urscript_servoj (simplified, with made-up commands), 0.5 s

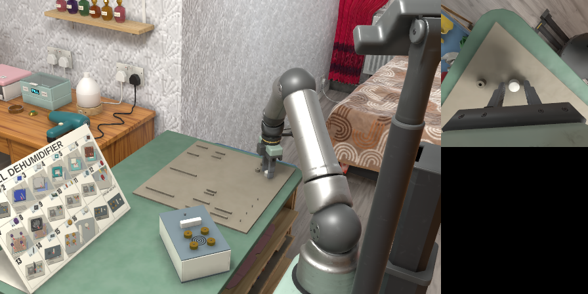R joints 46 47 -12 86 11 48 73, 393 -475 25, 0 0 -100, -71 70 0, 40. Torso joints 421. Base. Camera -121 943 921, 39 -79 -47, -88 -47 5
servoj([0.7984, 0.8221, -0.2008, 1.5053, 0.1977, 0.8329, 1.2756])
rq_move(162)
set_torso([0.421])
set_base([0.000, 0.000, 0.0000])

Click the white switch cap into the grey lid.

servoj([0.7953, 0.7992, -0.2063, 1.5064, 0.1947, 0.8546, 1.2769])
rq_move(222)
